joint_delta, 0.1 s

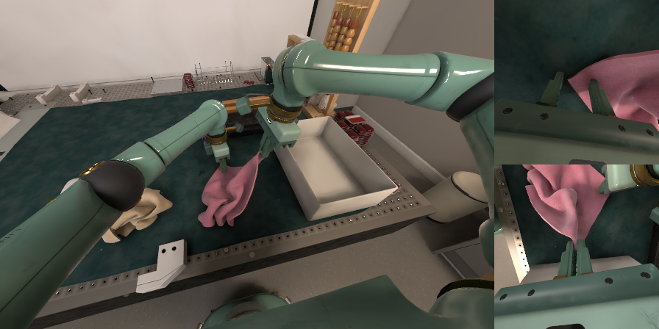R joints 108 44 -91 116 123 -94 1, 467 -131 977, 9 20 -98, 98 15 12, 4. L joints 81 -7 -72 43 100 -110 1, 586 -16 816, -5 -1 -100, -99 -14 5, 43. Torso joints 261. Base. Camera 174 -18 1291, 63 -15 -76, -22 -97 0

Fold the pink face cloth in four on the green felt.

R500500500500501500500502 L495509498520497502509485 B500500500
